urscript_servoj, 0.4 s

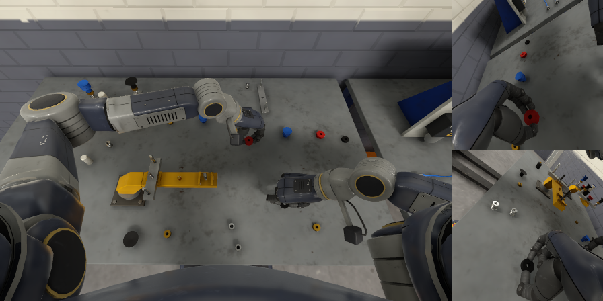R joints 89 83 -126 133 85 -39 -45, 242 -162 39, 0 0 -100, 18 98 0, 10, tips 17 28 106, 18 63 108, 6 45 62, -11 43 56, -22 42 51. L joints 20 73 -94 92 71 -50 3, 443 -75 61, 0 0 -100, -34 94 0, 22, tips 15 -27 125, 24 -64 126, 6 -65 126, -11 -43 57, -22 -41 51. Torso joints 605. Base. Head 0 60. Camera 100 -1 589, 50 0 -87, 0 -100 0
servoj([1.5541, 1.4461, -2.1925, 2.3142, 1.4916, -0.6883, -0.7770]) # right
rq_move(227) # right
set_thumb([0.017, 0.028, 0.106]) # right
set_index([0.018, 0.063, 0.108]) # right
set_middle([0.006, 0.045, 0.062]) # right
set_ring([-0.011, 0.043, 0.056]) # right
set_little([-0.022, 0.042, 0.051]) # right
servoj([0.3564, 1.2816, -1.6408, 1.6013, 1.2418, -0.8660, 0.0533]) # left
rq_move(195) # left
set_thumb([0.015, -0.027, 0.125]) # left
set_index([0.024, -0.064, 0.126]) # left
set_middle([0.006, -0.065, 0.126]) # left
set_ring([-0.011, -0.043, 0.057]) # left
set_little([-0.022, -0.041, 0.051]) # left
set_torso([0.605])
set_base([0.000, 0.000, 0.0000])
set_head([0.0001, 1.0484])

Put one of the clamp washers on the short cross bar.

servoj([1.3502, 1.5415, -1.8929, 2.3664, 1.7270, -0.8173, -0.7043]) # right
rq_move(255) # right
set_thumb([0.017, 0.030, 0.105]) # right
set_index([0.018, 0.057, 0.106]) # right
set_ring([-0.011, 0.043, 0.055]) # right
set_little([-0.021, 0.041, 0.051]) # right
servoj([0.5935, 1.3236, -1.6178, 1.7886, 1.3006, -0.9336, 0.0220]) # left
rq_move(235) # left
set_thumb([0.015, -0.035, 0.123]) # left
set_index([0.023, -0.058, 0.124]) # left
set_middle([0.006, -0.062, 0.124]) # left
set_ring([-0.011, -0.043, 0.056]) # left
set_base([0.000, 0.000, 0.0001])
